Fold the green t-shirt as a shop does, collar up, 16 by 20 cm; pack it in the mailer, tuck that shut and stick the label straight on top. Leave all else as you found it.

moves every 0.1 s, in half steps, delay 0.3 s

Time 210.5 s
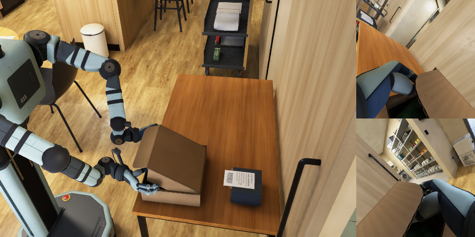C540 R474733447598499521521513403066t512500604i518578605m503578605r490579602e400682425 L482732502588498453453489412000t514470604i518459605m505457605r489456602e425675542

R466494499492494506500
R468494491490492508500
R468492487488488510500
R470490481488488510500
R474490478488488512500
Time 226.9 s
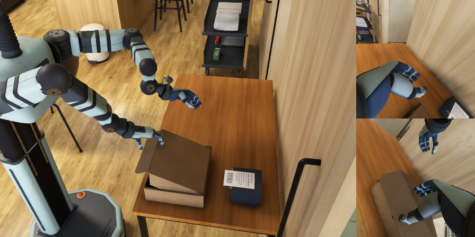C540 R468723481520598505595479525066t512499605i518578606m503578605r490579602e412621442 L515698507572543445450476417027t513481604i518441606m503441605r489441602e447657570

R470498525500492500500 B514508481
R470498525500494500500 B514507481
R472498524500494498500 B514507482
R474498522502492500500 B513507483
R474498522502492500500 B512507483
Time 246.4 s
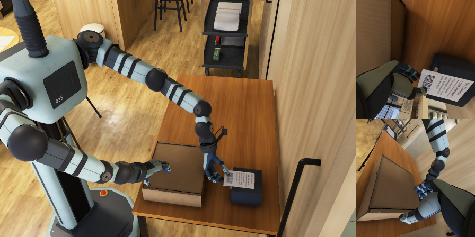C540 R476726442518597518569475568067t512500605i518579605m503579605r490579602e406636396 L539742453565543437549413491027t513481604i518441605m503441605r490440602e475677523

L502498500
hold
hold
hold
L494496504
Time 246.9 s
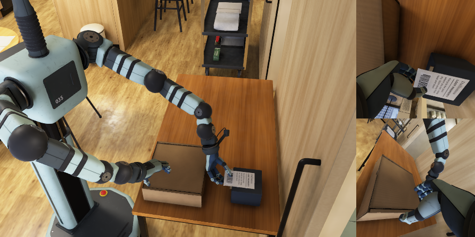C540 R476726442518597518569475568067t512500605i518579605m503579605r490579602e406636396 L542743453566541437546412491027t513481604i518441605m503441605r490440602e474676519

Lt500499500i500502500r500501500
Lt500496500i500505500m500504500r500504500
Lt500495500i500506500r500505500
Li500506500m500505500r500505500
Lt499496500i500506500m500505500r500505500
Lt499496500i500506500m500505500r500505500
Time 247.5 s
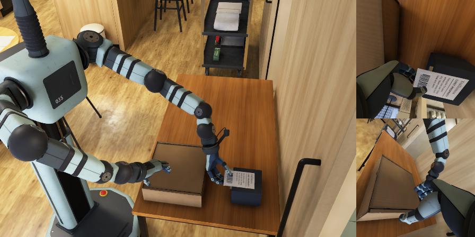C540 R476726442518597518569475568067t512500605i518579605m503579605r490579602e406636396 L542743453566541437546412491025t513479604i518443606m503442605r490442602e474676519

Lt500496500i500506500m500505500r500505500
Lt500496500i500506500m500505500r500505500
Lt500496500i500506499m500505500r500505500
Lt500496500i500505499m500505500r500505500
Lt500495500m500505500r500505500
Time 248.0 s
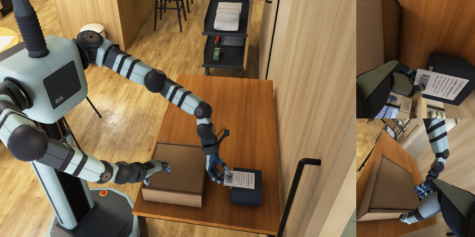C540 R476726442518597518569475568067t512500605i518579605m503579605r490579602e406636396 L542743453566541437546412491010t513473604i518452606m503450605r490449602e474676519

Lt500495500m500504500r500504500
Lt500497499m500500499r500505500
Lt501493497i499503498m500501498r500505500
Lt501489496i499506498m500502498
Lt501489496
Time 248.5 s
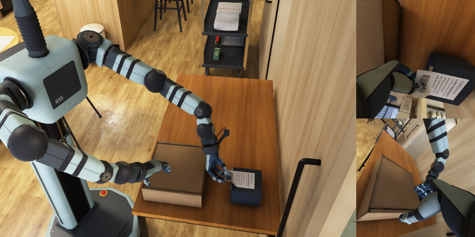C540 R476726443518597518569475568067t512500605i518579605m503579605r490579602e406636396 L542743453566541437546412491000t513469605i518458605m503456606r490457602e474676519

Lm500504499
Li500506498
hold
hold
hold
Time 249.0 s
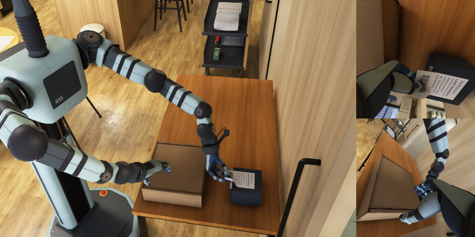C540 R476726443518597518569475568067t512500605i518579605m503579605r490579602e406636396 L542743453566541437546412491000t512467604i517458605m503456605r489461602e474676519

L494496502
L494492502
L496488502
L496486502500500498500
L496484502
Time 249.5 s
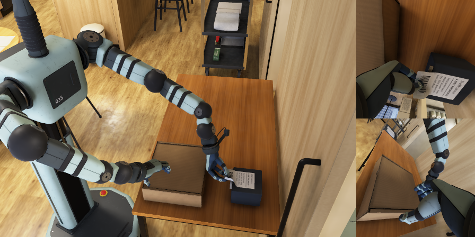C540 R476726442518597518569475568067t512500605i518579605m503579605r490579602e406636396 L542742453566541437546412491000t512468604i518459605m503457605r489461602e474676519

L496486502498500498500t501488496i498508497
L496486502
L496486502500500498500
L498486502500500496500
L500486502
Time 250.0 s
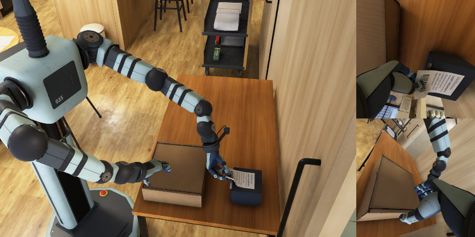C540 R476726443518597518569475568067t512500605i518579605m503579605r490579602e406636396 L542740453567540437545411492000t513467604i518459605m503457605r489461602e475675522

L500488502500500498500
L500488500500500496500
L500488502
L500488502498500498500
L500486502498500496500
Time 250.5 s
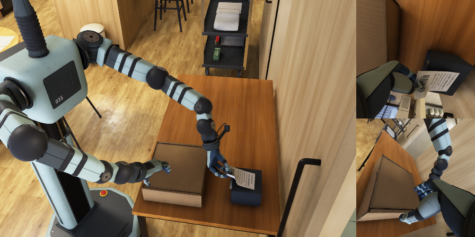C540 R476726442518597518569475568067t512500605i518579605m503579605r490579602e406636396 L543736452567538437543410492000t512467604i516459605m503457605r489461602e476675523

L500488502
L500492502500500498500
hold
hold
L494488502
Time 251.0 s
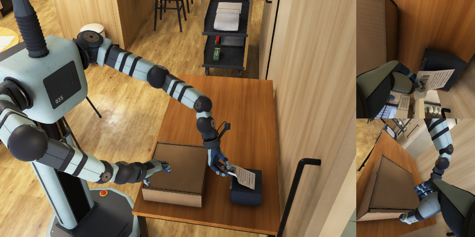C540 R476726443518597518569475568067t512500605i518579605m503579605r490579602e406636396 L544734452568536436541409493000t512467604i516459605m503457605r489461602e476675525

L492478502
L492474502
L490474504e500500506
L488476504
L484482504
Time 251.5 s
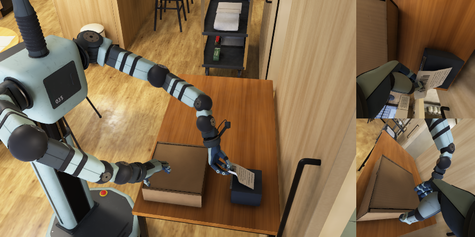C540 R476726442518597518569475568067t512500605i518579605m503579605r490579602e406636396 L544731452569535436540409492000t512467604i516459605m503457605r489461602e477674526

L474482506
L466484511
L454486515
L446486519
L440488521e501508544
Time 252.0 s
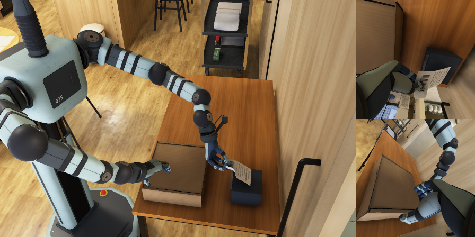C540 R476726442518597518569475568067t512500605i518579605m503579605r490579602e406636396 L540726453569535436540409493000t512467604i516459605m503457605r489461602e477675531

L438490521e501504540
L438494521
L440498519
L440498519
L440498519
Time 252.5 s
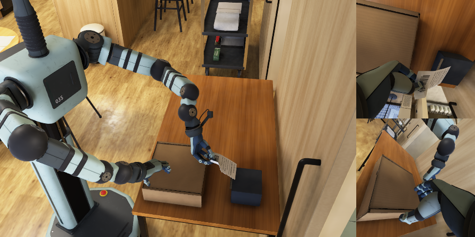C540 R476726443518597518569475568067t512500605i518579605m503579605r490579602e406636396 L526723458569535437540409492000t512467604i516459605m503457605r489461602e477678544

L438498519498498498500e496500526
L438500521e496498524
L442500521
L444500519
L446500515e500496508
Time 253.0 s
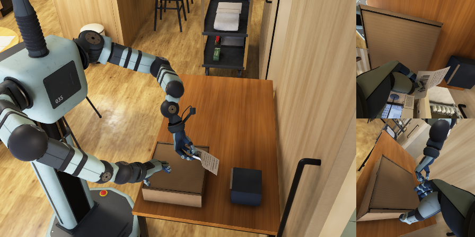C540 R476726443518597518569475568067t512500605i518579605m503579605r490579602e406636396 L510723464569535437540409493000t512467604i516459605m503457605r489461602e476680552

L450500515500498500500e504488506
L456500513
L458502511
L460506511
L464508509
